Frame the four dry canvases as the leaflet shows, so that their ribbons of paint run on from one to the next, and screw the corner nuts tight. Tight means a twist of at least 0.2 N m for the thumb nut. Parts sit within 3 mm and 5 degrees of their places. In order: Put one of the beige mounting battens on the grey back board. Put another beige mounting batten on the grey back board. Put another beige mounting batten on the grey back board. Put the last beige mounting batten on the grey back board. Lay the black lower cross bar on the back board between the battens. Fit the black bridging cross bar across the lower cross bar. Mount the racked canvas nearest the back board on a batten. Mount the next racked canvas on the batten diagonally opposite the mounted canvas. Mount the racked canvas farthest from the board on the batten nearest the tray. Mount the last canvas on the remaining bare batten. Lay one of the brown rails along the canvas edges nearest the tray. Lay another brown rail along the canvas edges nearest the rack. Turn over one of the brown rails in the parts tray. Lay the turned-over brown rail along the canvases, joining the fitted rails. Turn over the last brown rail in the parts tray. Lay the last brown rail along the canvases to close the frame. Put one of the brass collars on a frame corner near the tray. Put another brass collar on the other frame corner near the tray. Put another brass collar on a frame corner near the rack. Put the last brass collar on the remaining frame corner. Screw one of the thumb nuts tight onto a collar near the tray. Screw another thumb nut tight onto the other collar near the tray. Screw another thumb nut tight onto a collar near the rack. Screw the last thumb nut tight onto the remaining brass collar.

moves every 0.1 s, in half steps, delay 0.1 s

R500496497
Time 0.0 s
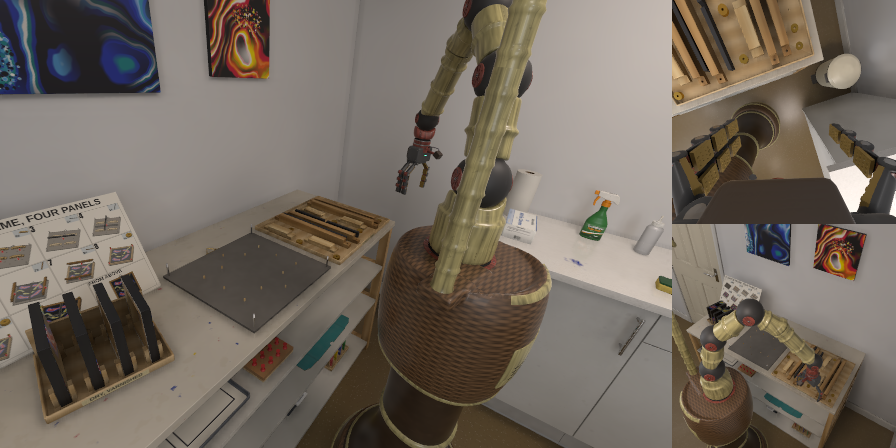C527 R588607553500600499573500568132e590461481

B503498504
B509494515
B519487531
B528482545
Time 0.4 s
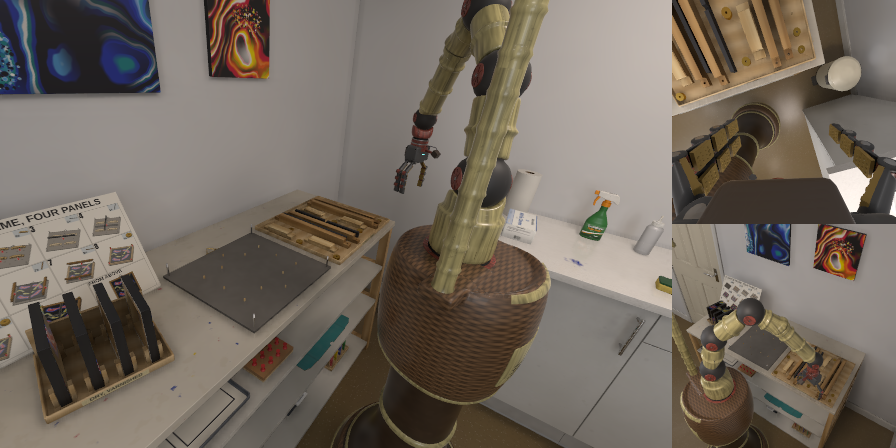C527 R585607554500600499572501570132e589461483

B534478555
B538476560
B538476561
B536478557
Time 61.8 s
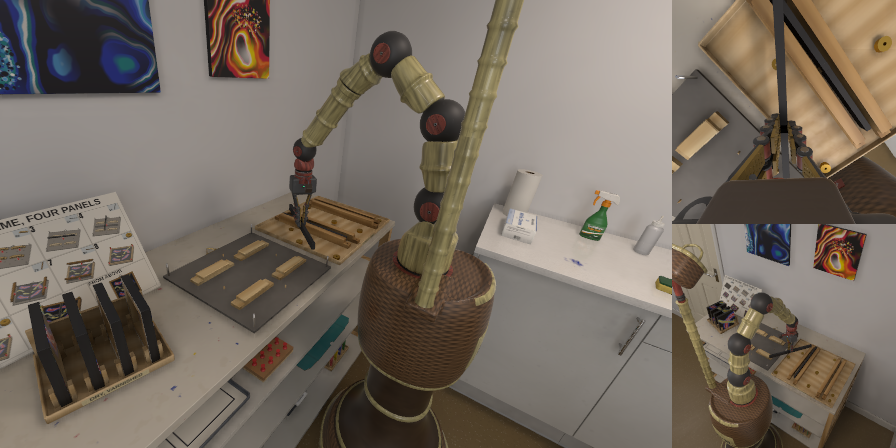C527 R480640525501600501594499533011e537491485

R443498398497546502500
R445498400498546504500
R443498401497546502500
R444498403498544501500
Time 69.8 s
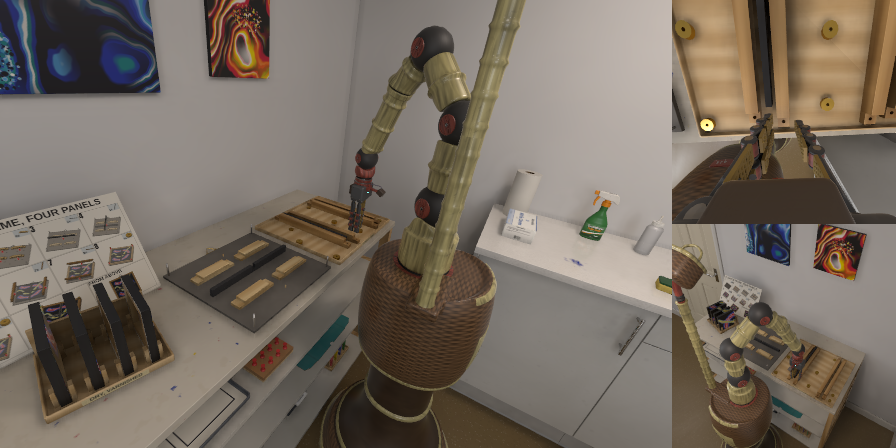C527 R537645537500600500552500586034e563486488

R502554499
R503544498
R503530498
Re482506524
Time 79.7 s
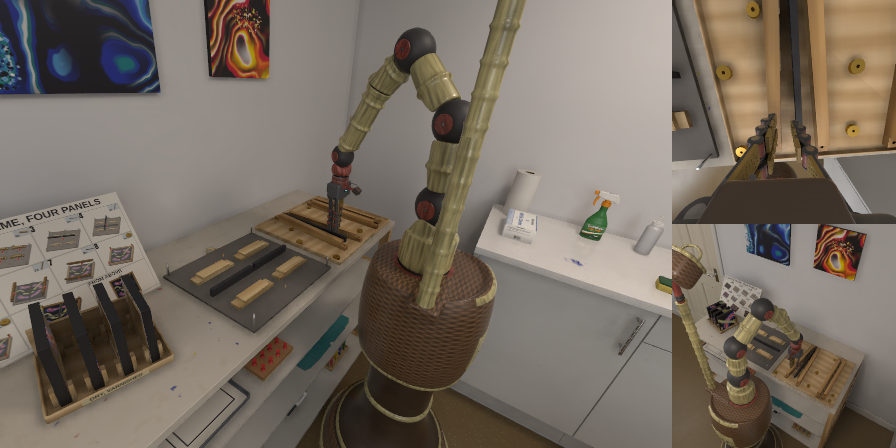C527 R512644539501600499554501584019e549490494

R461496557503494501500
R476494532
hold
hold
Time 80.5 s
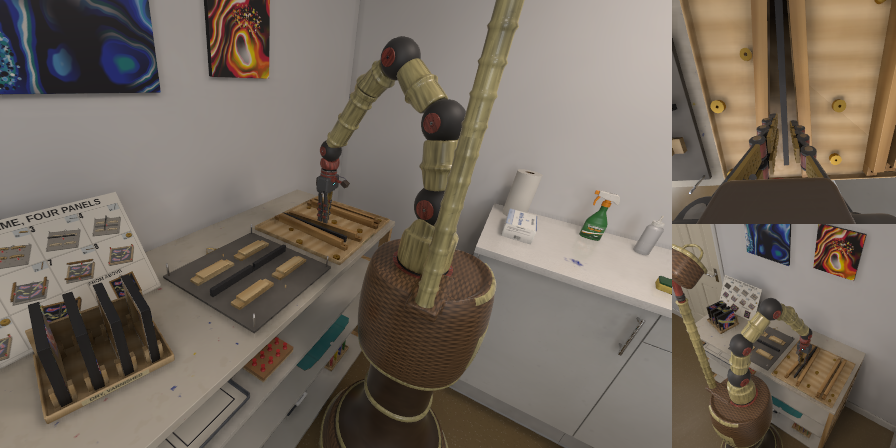C527 R504644549501600500552500586019e545493499

R504550499
R502548499501500502500
R502538499
R502526496
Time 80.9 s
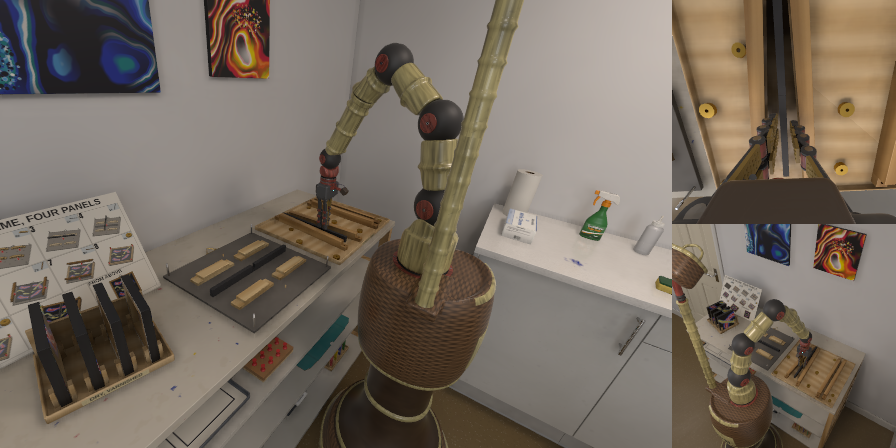C527 R504652549501600500552500586019e542497502

R502510499
hold
R502498499
R502498499500500500481
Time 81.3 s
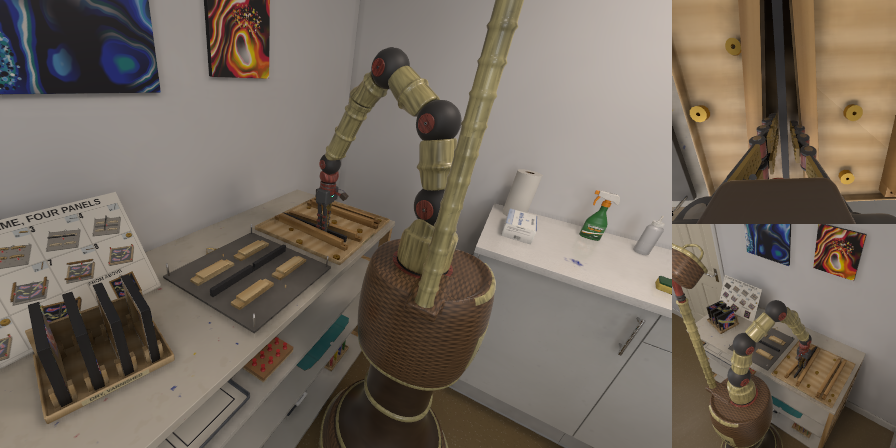C527 R504656549500600500552500586019e541499504

hold
R502496499
hold
hold
hold
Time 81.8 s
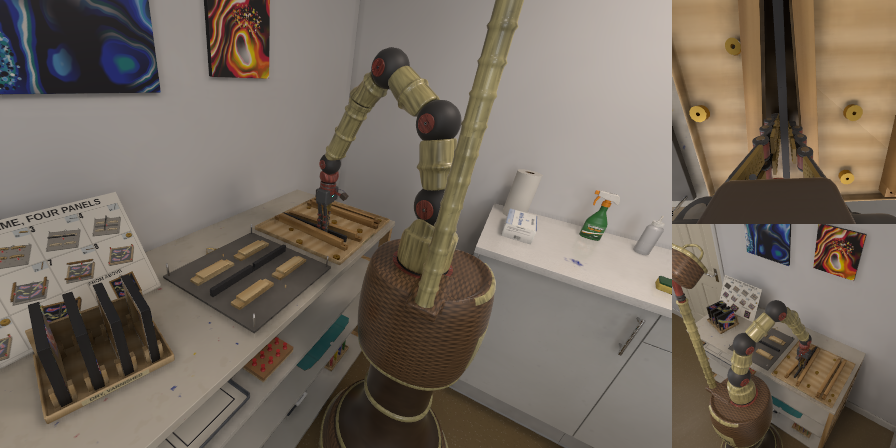C527 R505656549501600500552500586012e541499504

hold
hold
hold
hold
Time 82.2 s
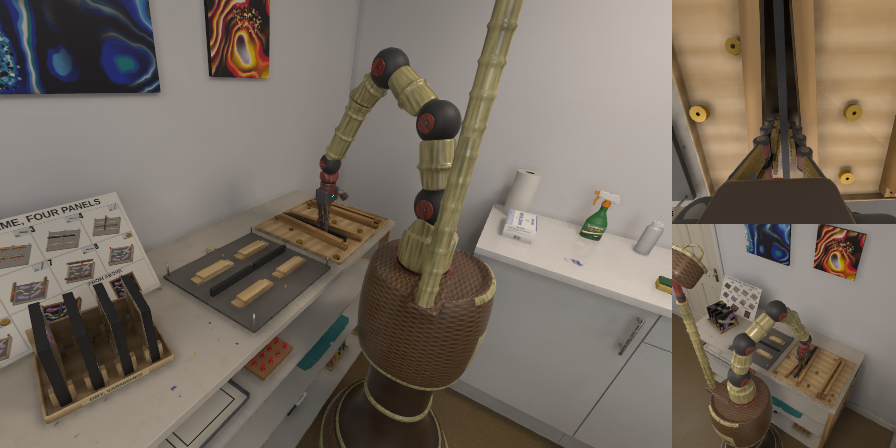C527 R505656549501600500552500586011e541499504

hold
hold
R501496497
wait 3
R501472497
R499444496
R494418483
R486416464
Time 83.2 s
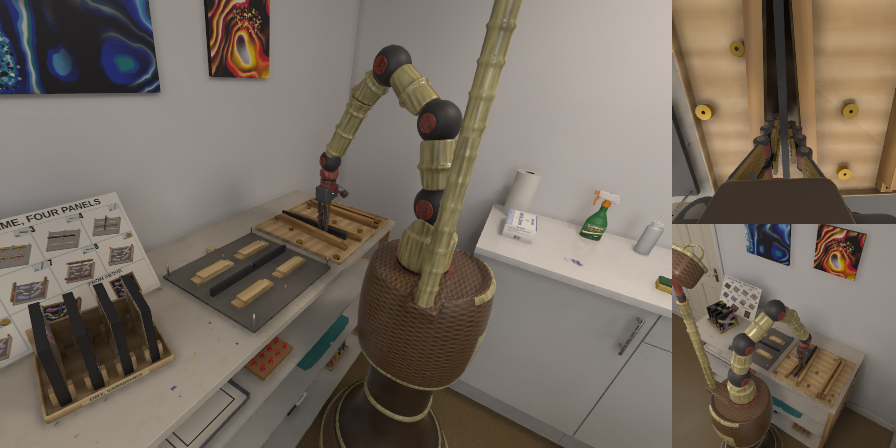C527 R504650549500600500552500586011e544494499

R467440435
R455472412
R448496398
R447500396
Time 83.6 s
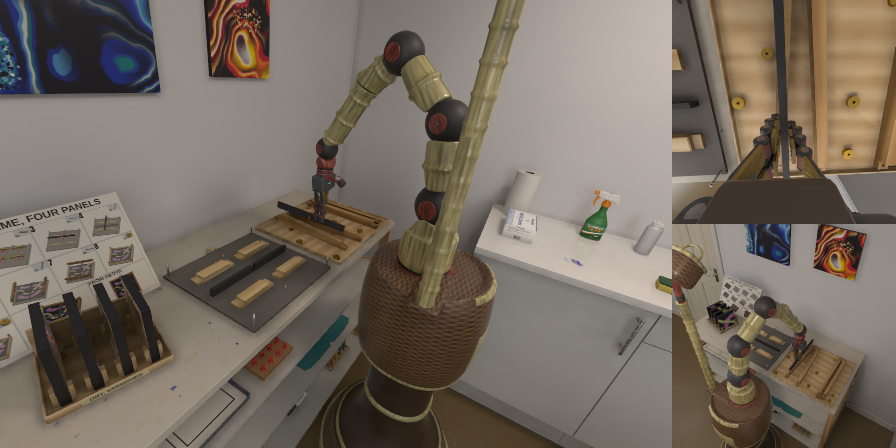C527 R498640535501600501552499586011e544489488

R449498395
R450498394
R448498395
R447498396e467498464
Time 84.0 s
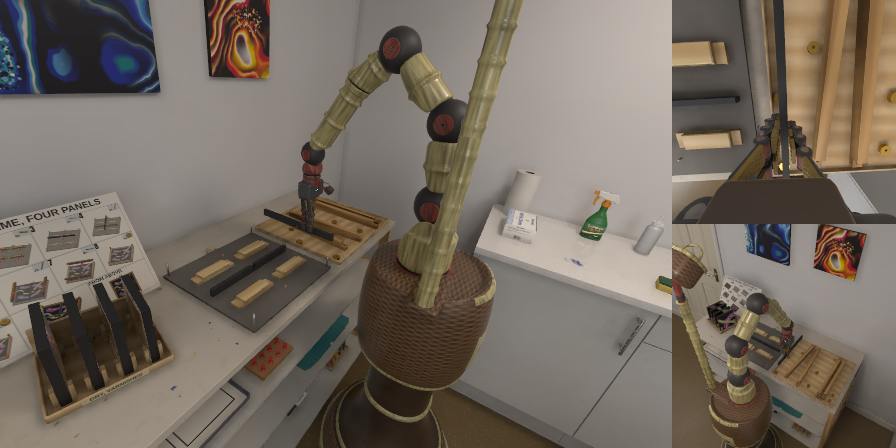C527 R487640515501600501552498586011e541488479

R448498398
R448498398
R451500396497498502500
R451498396
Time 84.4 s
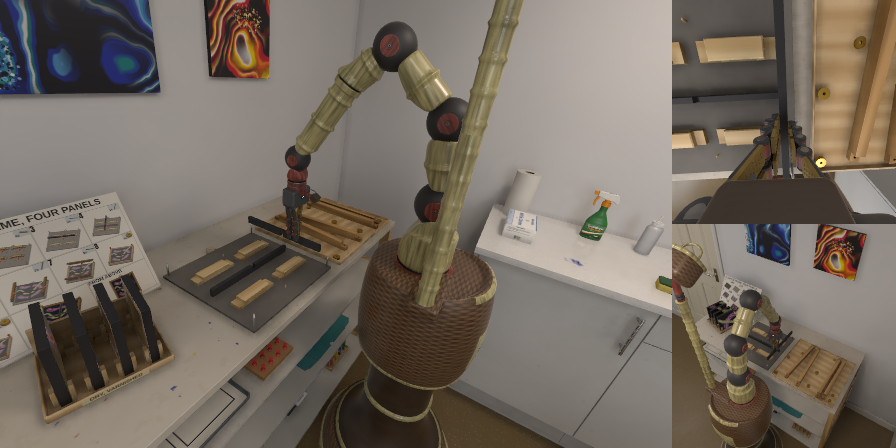C527 R477640498501600501552498586011e536488473

R450496397
R448498398
R450498401
R454502408
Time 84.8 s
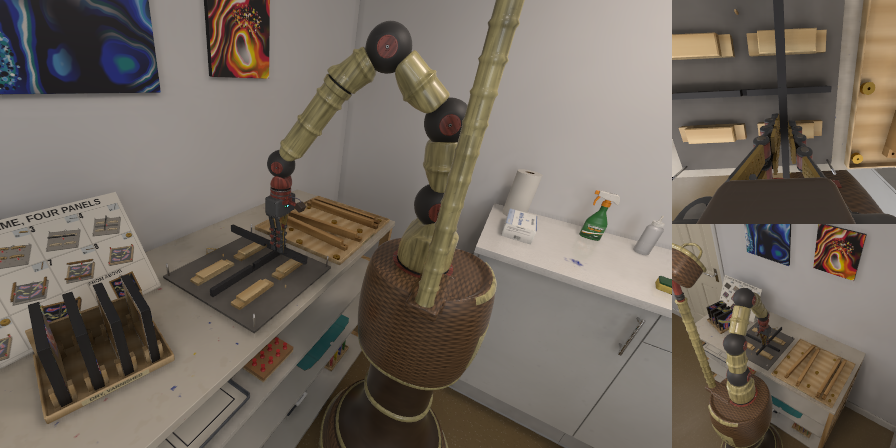C527 R467640477501600501551498586011e531489464

R469514434
R484524465
R498520489
hold
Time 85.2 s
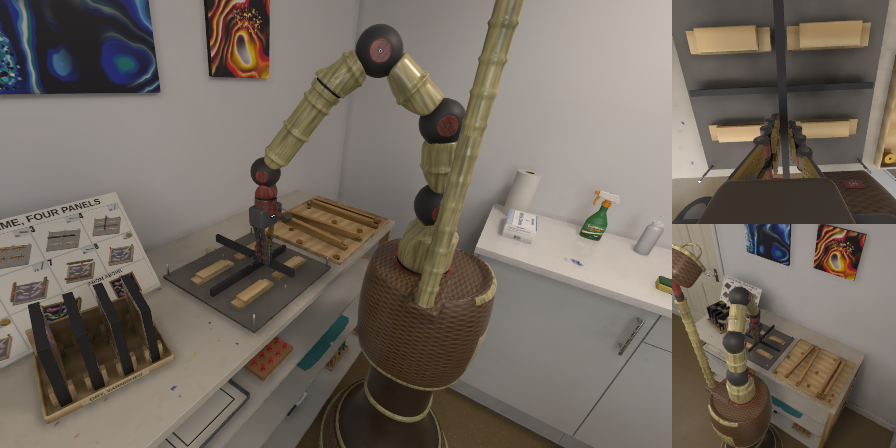C527 R460643463501600501551499586011e526492459

R503498501498500501500
R502496499
hold
hold
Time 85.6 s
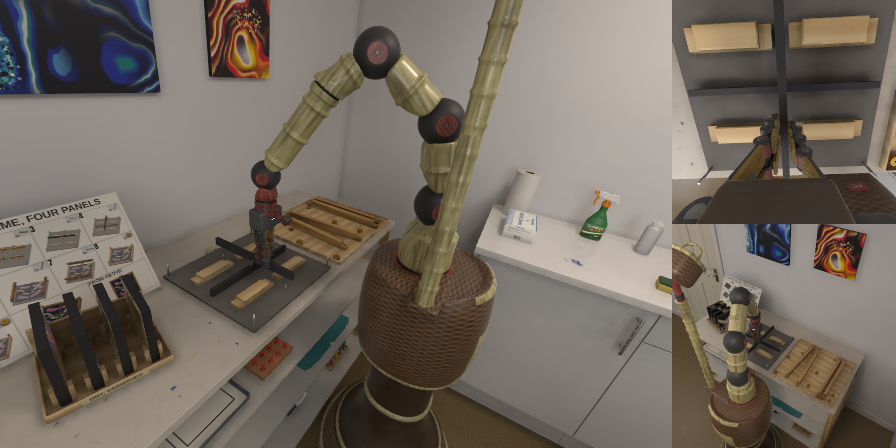C527 R460644463501600500551500586011e525493459

hold
hold
R505498504
hold
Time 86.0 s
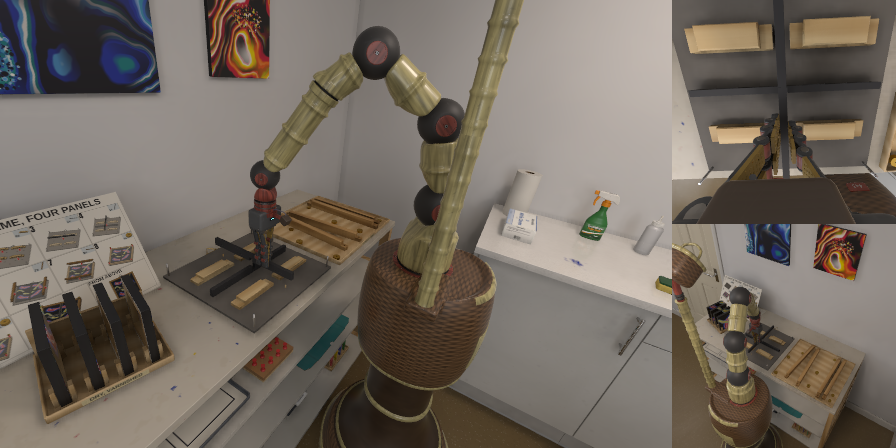C527 R460644463501600500551500586011e525493459

hold
hold
R502504503
R502512506
R502516506
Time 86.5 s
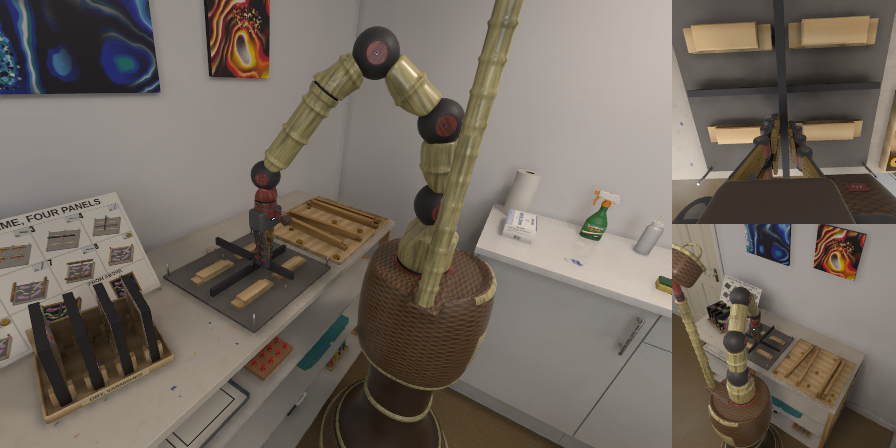C527 R460645464501600500551500586011e524494459

R502514503501500502500
R503508501
R504504499
hold
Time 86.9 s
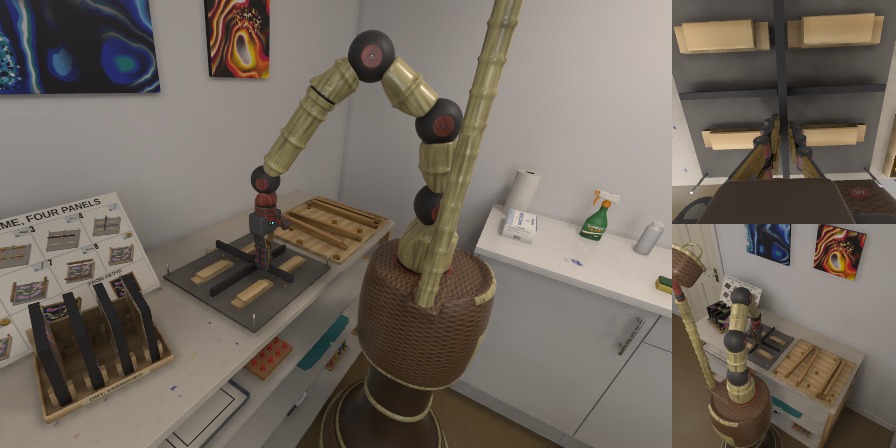C527 R460648464500600500551500586011e522495459

R502500499
hold
R501500497
hold
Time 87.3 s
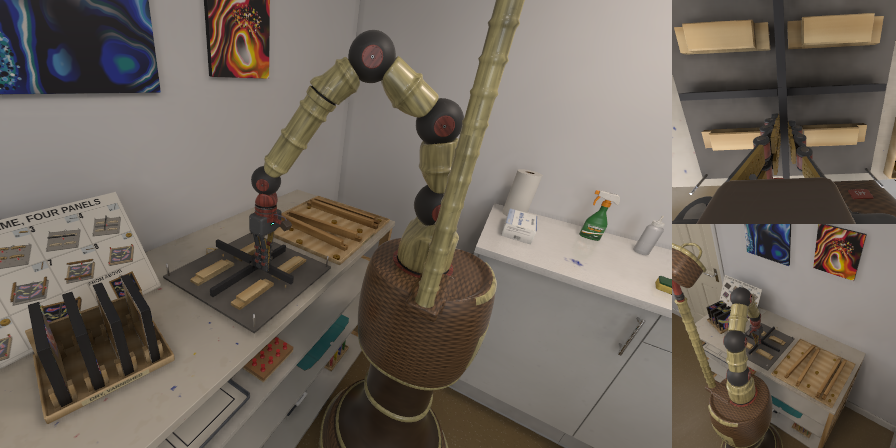C527 R459648464500600501551500586011e522495459

R502500496
R502500496
R502500496
hold
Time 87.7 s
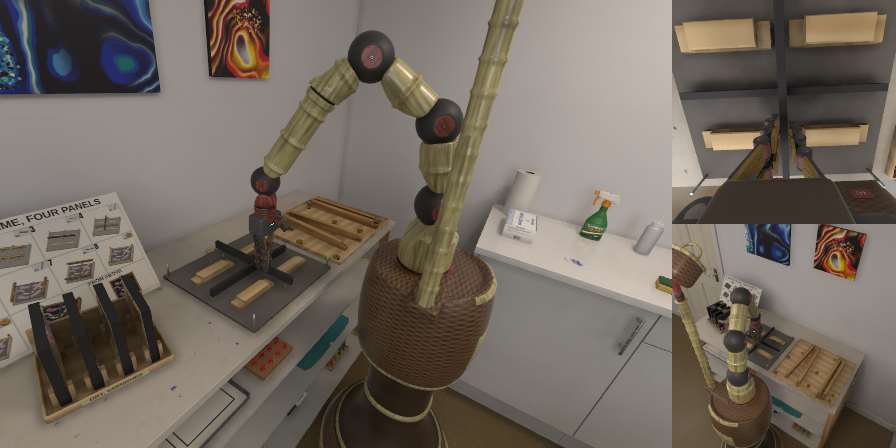C527 R459649463500600500551500586011e522495459

R504498502
hold
R504500502
hold
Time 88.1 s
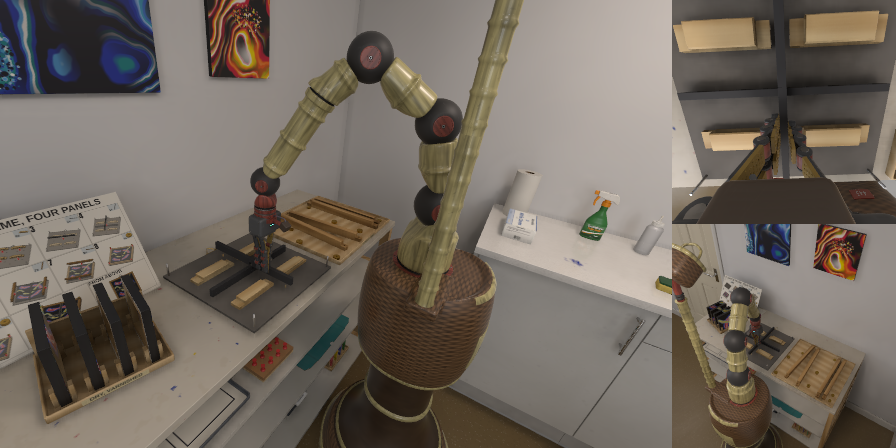C527 R459649464500600500551500586011e521496459

hold
hold
R504504502
R503510501
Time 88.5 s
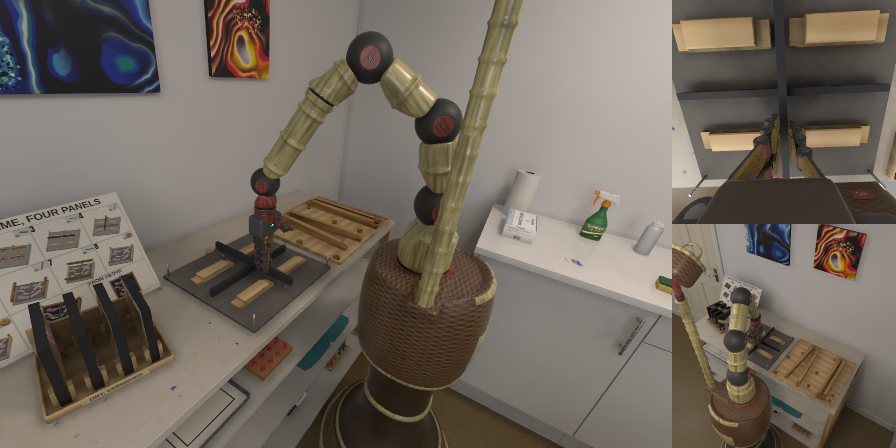C527 R459650464500600500551500586011e521496459

R503510501
R501506502
R504500499
R506500498
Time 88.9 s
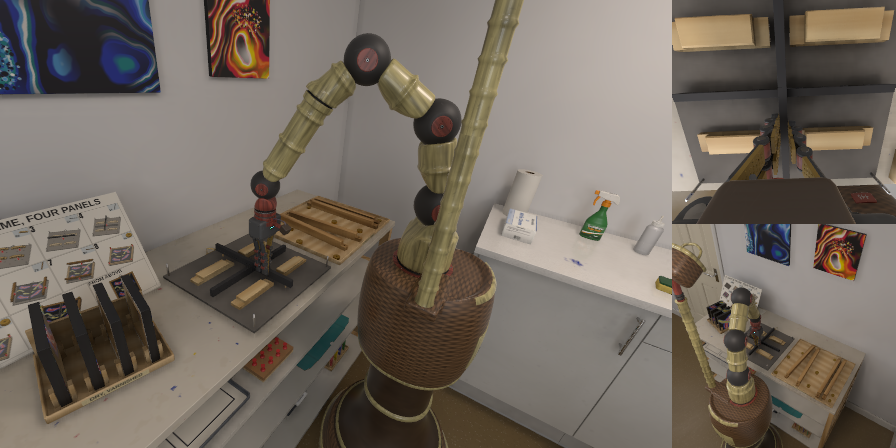C527 R459652464500600500551500586011e520497459

R508500497
hold
R509500499
R511500498
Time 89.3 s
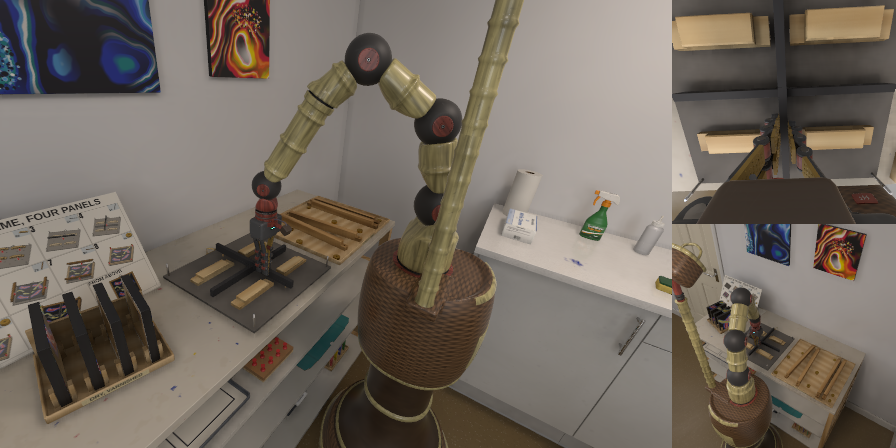C527 R460652463499600501551500586011e521496459

hold
R508500497
R504498499
R503500501
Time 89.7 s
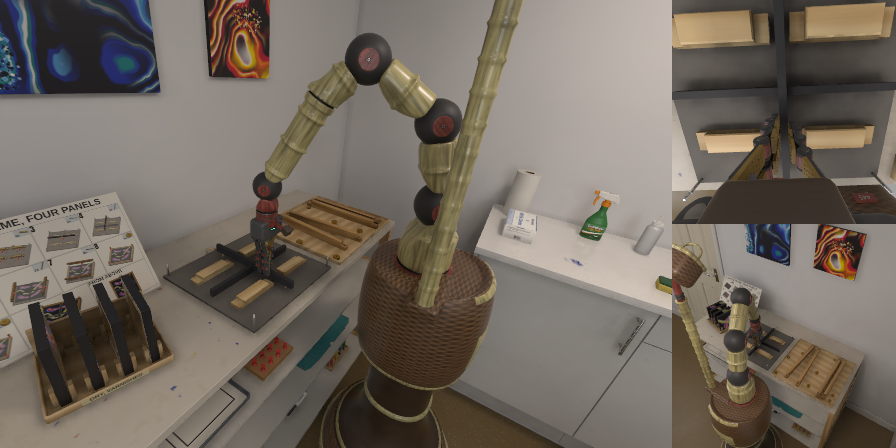C527 R460652463500600501551500586011e521496459

R501502502
R499502503
hold
hold
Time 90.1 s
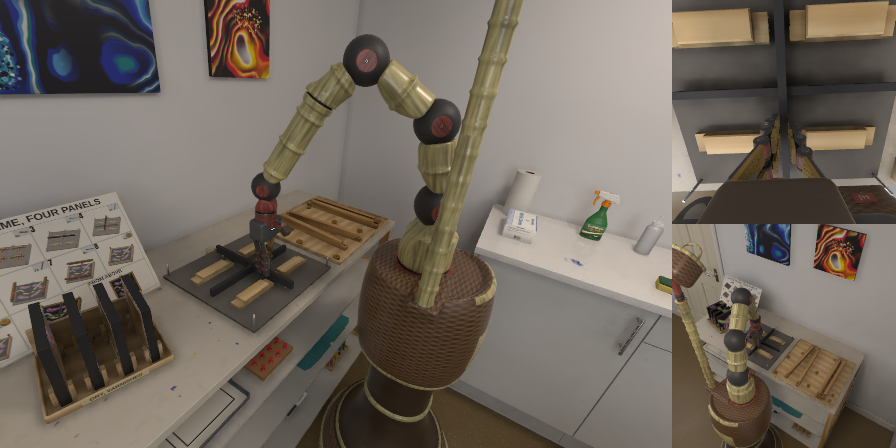C527 R460653463501600500551500586011e520497459

hold
R503504501
R503512501
hold
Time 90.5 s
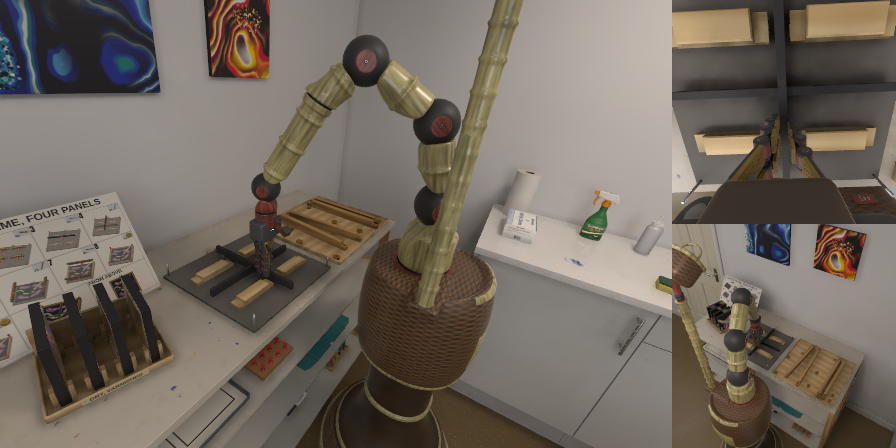C527 R460654463500600500551500586011e518498459

R501502502
hold
hold
R503500501500500500514
R503500501500500500511
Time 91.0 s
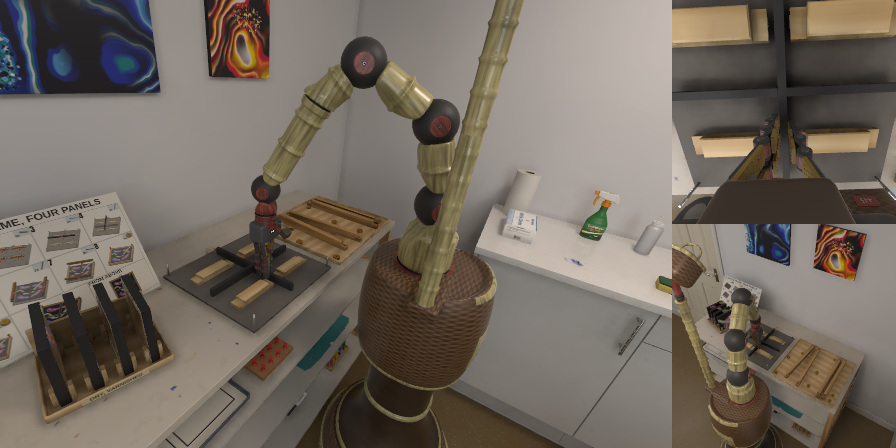C527 R460655463501600500551500586011e518498459

hold
hold
hold
hold
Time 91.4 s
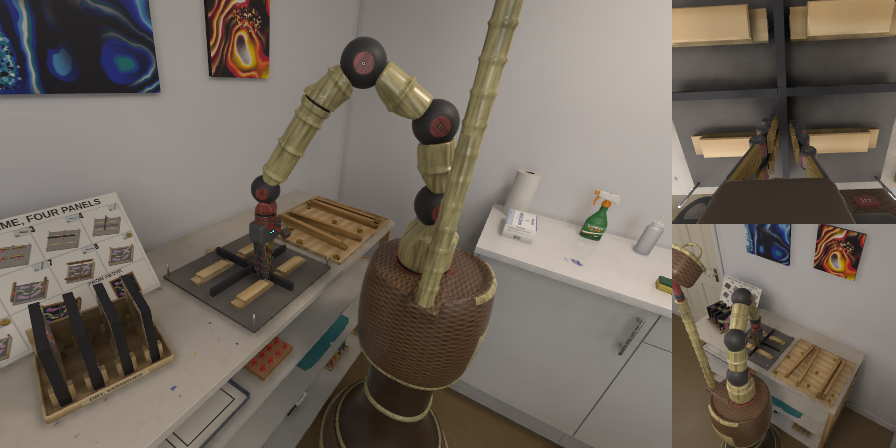C527 R460655463501600500551500586022e518499459

R503488501
R503470501
R503454501
R503448501
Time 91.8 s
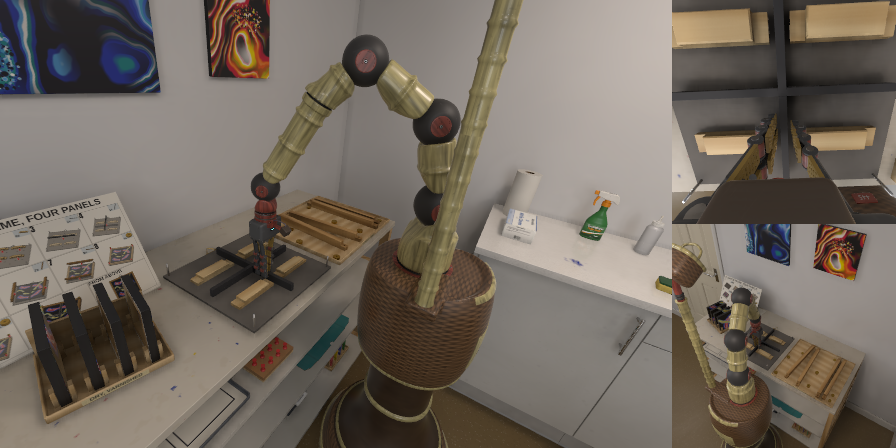C527 R460652463501600500551500586022e519497459

R503454501
R501460502
R503470501
R503472501
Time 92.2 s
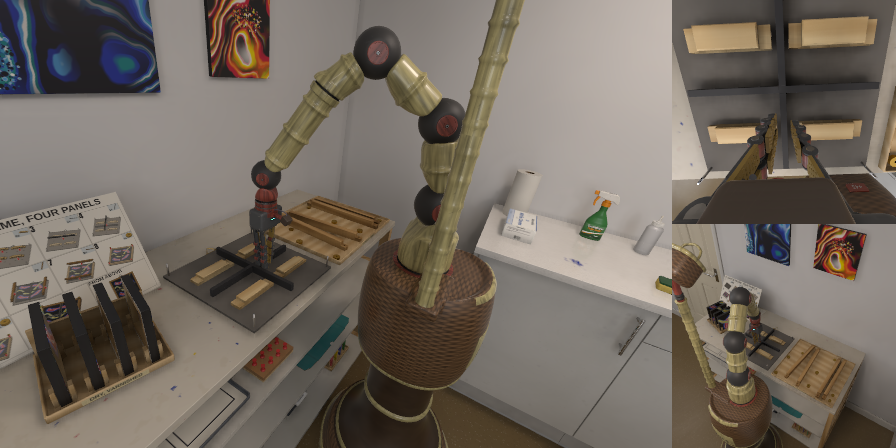C527 R460643464501600500551500586022e526492459

R503480501
R503488501
hold
hold
B500504500
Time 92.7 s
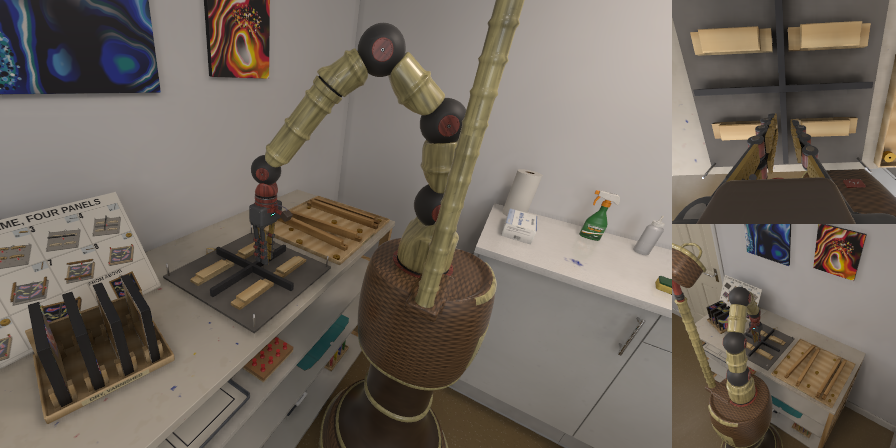C527 R460641463501600500551500586022e527491459

R503496501 B501514500
B501528499
B502540499
B502548499
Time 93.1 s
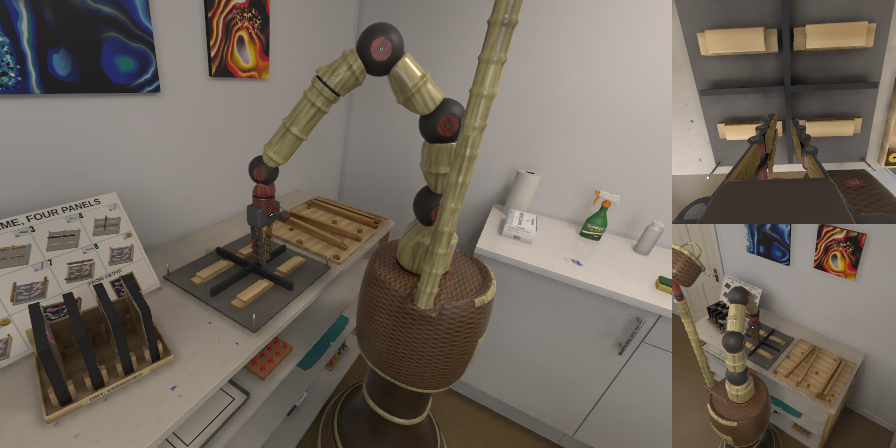C527 R456641458500600499551500586022e522491451

B502551499
B502547499
B502537499
B501523500
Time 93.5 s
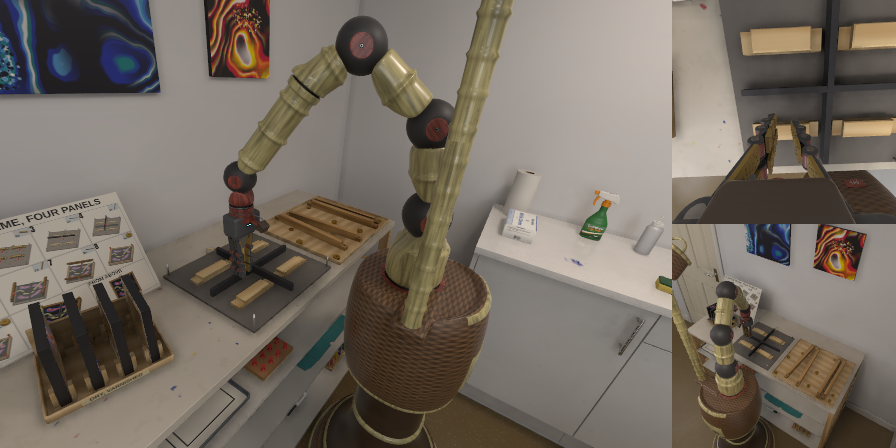C527 R445641441501600500551499586022e512491436

hold
hold
hold
hold
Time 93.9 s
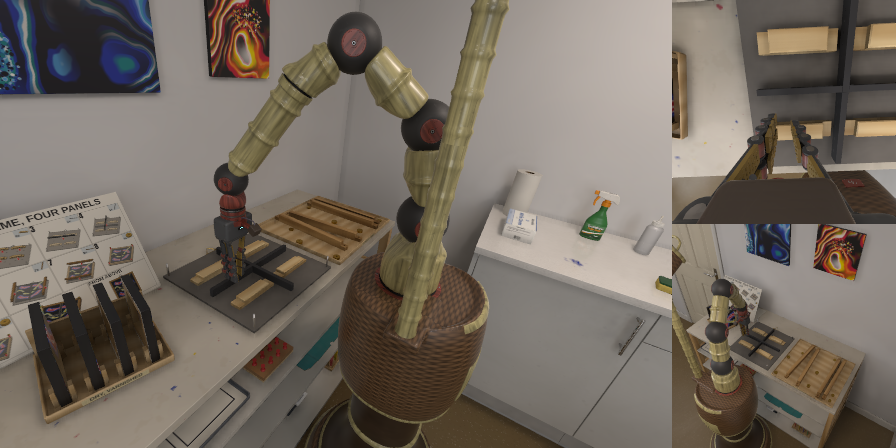C527 R444641439501600500551500586022e511491434

hold
hold
hold
hold
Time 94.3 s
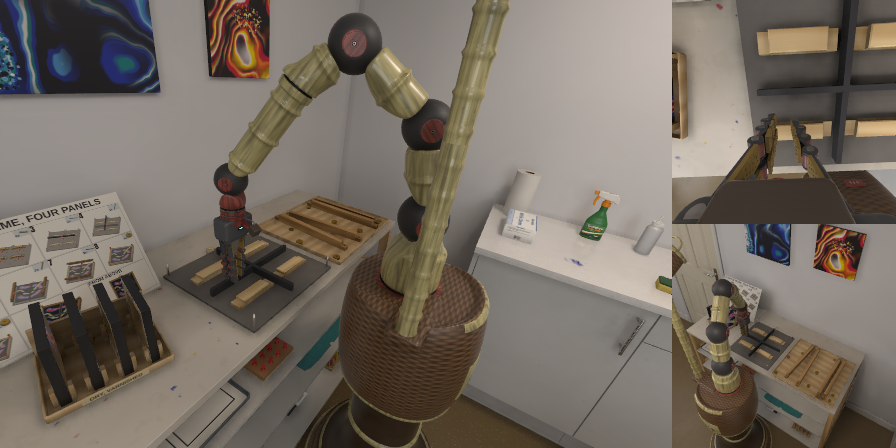C527 R443641439501600500551499586022e511491434

R504470502
R501442497500500500510
R490416488500502500500
R480414473500504500500
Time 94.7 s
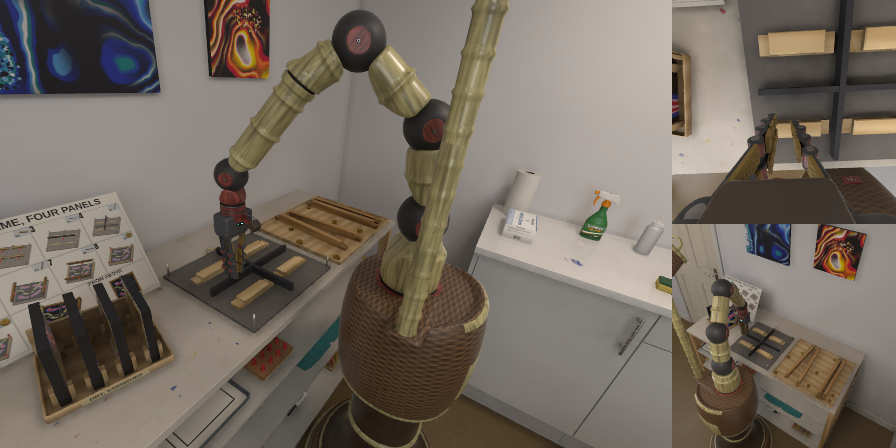C527 R443634438501600500551500586022e516487433

R456430448500508500500
R436452427500512500500
R425470415499512498500
R422472415500512500500
